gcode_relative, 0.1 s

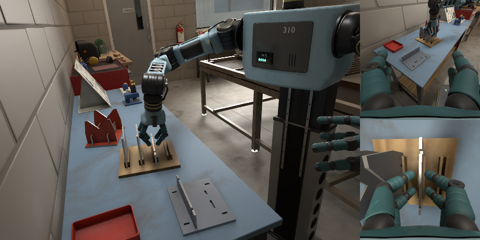R 456 -263 76, 1 -23 -97, -90 42 -11, 15, tips 19 -16 131, 19 16 131, -19 16 131, -19 -16 131. L 366 265 234, 36 -90 -25, -93 -37 -2, 112, tips 19 66 131, 19 -66 131, -19 -66 131, -19 66 131. Base. Camera 821 435 477, -53 -75 -39, -79 60 -8

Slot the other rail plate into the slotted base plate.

T1 G91 G1 X-0.4 Y-0.1 Z-1.9
